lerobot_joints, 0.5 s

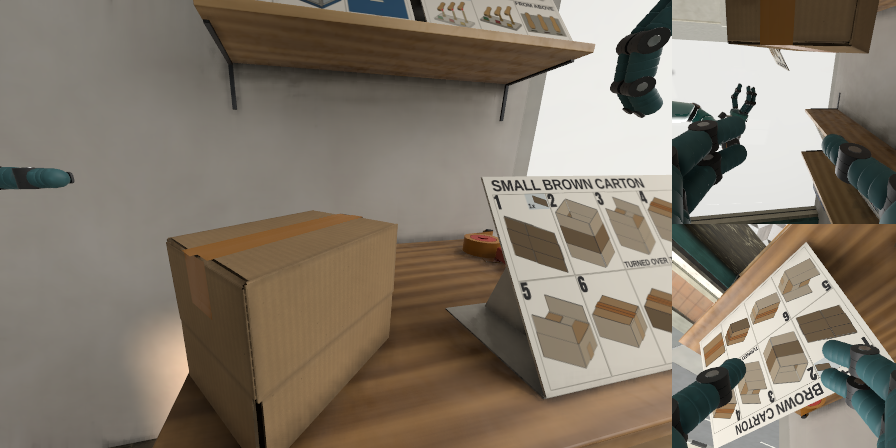R joints 99 106 -61 127 102 -99 -5, 352 -383 346, 24 -19 -95, 63 77 0, 55, tips 0 -37 146, 12 36 147, -12 35 147. L joints 63 89 -75 105 18 55 -32, 428 190 271, 13 -99 0, 99 13 0, 55, tips 0 37 146, 12 -36 147, -12 -35 147. Torso joints 478. Base. Head -12 14. Camera 199 -20 282, 95 -20 -24, -21 -98 0
{"right_j1.pos": 98.8, "right_j2.pos": 105.7, "right_j3.pos": -60.5, "right_j4.pos": 126.8, "right_j5.pos": 102.3, "right_j6.pos": -99.1, "right_j7.pos": -5.4, "right_grip.pos": 44, "right_thumb_x.pos": 0.0, "right_thumb_y.pos": -37.0, "right_thumb_z.pos": 145.5, "right_index_x.pos": 11.5, "right_index_y.pos": 35.9, "right_index_z.pos": 146.6, "right_middle_x.pos": -11.5, "right_middle_y.pos": 35.2, "right_middle_z.pos": 146.8, "left_j1.pos": 63.0, "left_j2.pos": 88.8, "left_j3.pos": -75.2, "left_j4.pos": 105.0, "left_j5.pos": 18.4, "left_j6.pos": 55.1, "left_j7.pos": -31.8, "left_grip.pos": 44, "left_thumb_x.pos": 0.0, "left_thumb_y.pos": 36.8, "left_thumb_z.pos": 145.8, "left_index_x.pos": 11.5, "left_index_y.pos": -36.0, "left_index_z.pos": 146.6, "left_middle_x.pos": -11.5, "left_middle_y.pos": -35.4, "left_middle_z.pos": 146.7, "t1.pos": 477.8, "forward.pos": 0.0, "left.pos": 0.0, "turn_left.pos": 0.0, "pan.pos": -12.0, "tilt.pos": 14.1}

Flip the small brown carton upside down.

{"right_j1.pos": 98.8, "right_j2.pos": 105.4, "right_j3.pos": -60.5, "right_j4.pos": 126.8, "right_j5.pos": 102.3, "right_j6.pos": -99.4, "right_j7.pos": -5.2, "right_grip.pos": 44, "right_thumb_x.pos": 0.0, "right_thumb_y.pos": -37.2, "right_thumb_z.pos": 145.5, "right_index_x.pos": 11.5, "right_index_y.pos": 36.1, "right_index_z.pos": 146.6, "right_middle_x.pos": -11.5, "right_middle_y.pos": 35.6, "right_middle_z.pos": 146.9, "left_j1.pos": 63.0, "left_j2.pos": 88.8, "left_j3.pos": -75.2, "left_j4.pos": 104.9, "left_j5.pos": 18.4, "left_j6.pos": 55.3, "left_j7.pos": -31.8, "left_grip.pos": 44, "left_thumb_x.pos": 0.0, "left_thumb_y.pos": 37.1, "left_thumb_z.pos": 145.9, "left_index_x.pos": 11.5, "left_index_y.pos": -36.2, "left_index_z.pos": 146.6, "left_middle_x.pos": -11.5, "left_middle_y.pos": -35.6, "left_middle_z.pos": 146.7, "t1.pos": 477.8, "forward.pos": 8.6, "left.pos": 85.5, "turn_left.pos": -10.9, "pan.pos": -11.9, "tilt.pos": 14.1}
